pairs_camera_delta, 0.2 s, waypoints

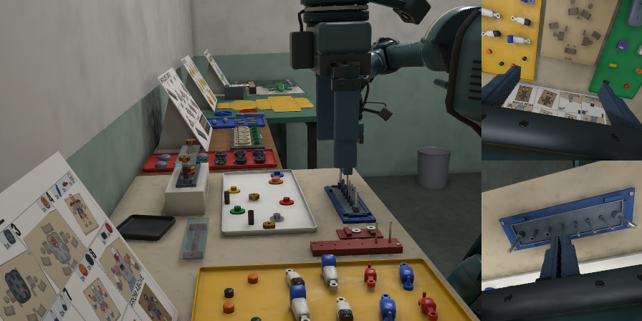R 252 20 1213, 4 97 26, 2 26 -97, 3. L 99 -21 540, 4 97 26, -1 26 -97, 110. Base. Camera 429, -4 -97 -26

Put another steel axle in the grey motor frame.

R: position x=+0 y=+3 z=+1 rotation rx=-0.1 ry=+0.0 rz=+0.0 grip=-3 | L: position x=+0 y=+0 z=+0 | base forward=-1 left=+0 turn_left=+0.0
